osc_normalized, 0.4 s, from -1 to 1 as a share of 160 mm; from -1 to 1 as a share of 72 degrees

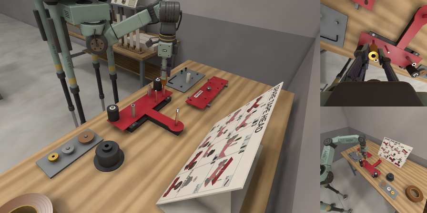R 681 76 149, 0 0 -100, 56 -83 0, 22. Base. Camera 1178 -444 522, -56 56 -61, 68 73 5

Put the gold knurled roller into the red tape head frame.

[0.002, -0.002, -0.056, 0.000, 0.000, 0.000, 0.83, 0.000, 0.000, 0.000]
